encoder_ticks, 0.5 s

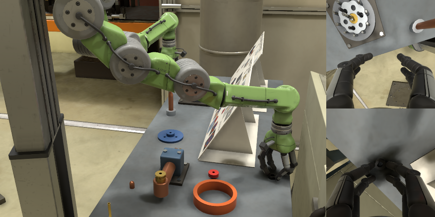R joints -8 40 14 24 152 95 35, 637 -115 15, 0 0 -100, -57 82 0, 24, tips 18 -20 147, 18 20 146, -18 20 146, -18 -20 146. L joints 52 -11 74 38 45 -127 43, 355 546 119, 0 0 -100, -64 -77 0, 55, tips 19 45 147, 18 -26 146, -18 -59 147, -18 59 146. Torso joints 829. Base. Camera 215 -1091 699, 6 91 -41, 100 -8 -2
1954,2508,2211,2326,3774,3123,2445,24,18,-20,147,18,20,146,-18,20,146,-18,-20,146,2637,1925,2891,2482,2558,608,2541,55,19,45,147,18,-26,146,-18,-59,147,-18,59,146,829,0,0,2048

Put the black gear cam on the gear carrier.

1954,2509,2207,2325,3774,3118,2449,7,18,-12,144,18,9,143,-18,9,143,-18,-11,143,2637,1925,2891,2482,2559,608,2541,55,19,45,147,18,-25,146,-18,-59,147,-18,59,147,829,0,0,2048
